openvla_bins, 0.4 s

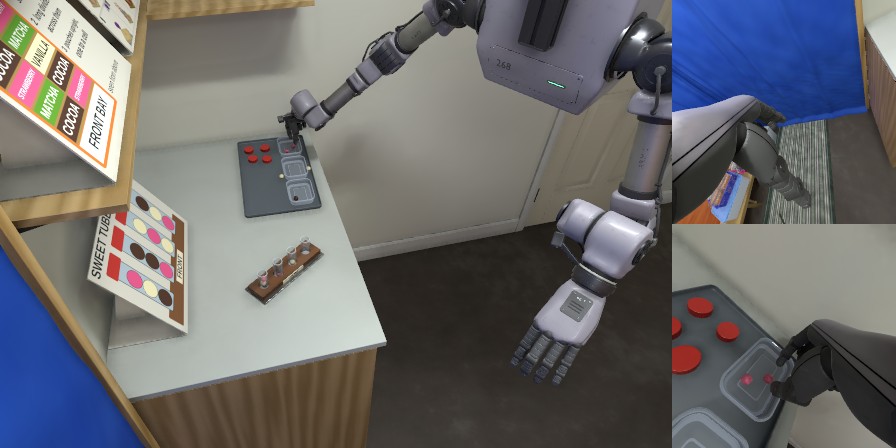R -155 -316 1748, 0 72 69, -36 -65 67, 11, tips 15 28 124, 22 65 125, 5 43 74, -11 40 66, -27 38 59. L 354 210 828, 0 72 70, 72 -48 50, 96, tips 15 12 123, 26 -105 124, 5 -106 125, -16 -106 122, -40 -102 103. Base. Camera 1040, 0 -72 -70

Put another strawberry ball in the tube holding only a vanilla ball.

126 135 134 128 128 128 32 128 128 128 128 128 128 128 128 128 128 128 128 128 128 128 128 128 128 128 128 128 255 128 128 128 128 128 128 128 128 128 128 128 128 128 128 128 128 128 128
